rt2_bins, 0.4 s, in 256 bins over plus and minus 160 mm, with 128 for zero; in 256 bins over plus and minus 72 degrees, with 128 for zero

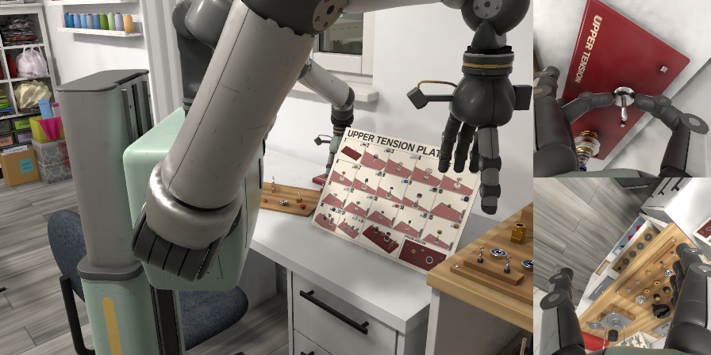R 467 -131 376, 0 0 -100, 0 100 0, 126, tips 0 -75 145, 23 74 147, 0 74 147, -23 74 147. L 318 809 33, 0 0 -100, 34 94 0, 24, tips 0 24 129, 23 -82 143, 0 -18 130, -23 -82 143. Base. Camera 261 -788 629, -12 93 -35, 99 11 -4

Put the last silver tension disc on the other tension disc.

0 128 128 128 128 128 128 0 128 128 128 128 128 128 128 128 128 128 128 128 128 128 128 128 128 128 172 128 132 129 128 115 119 128 122 128 128 113 118 128 128 128
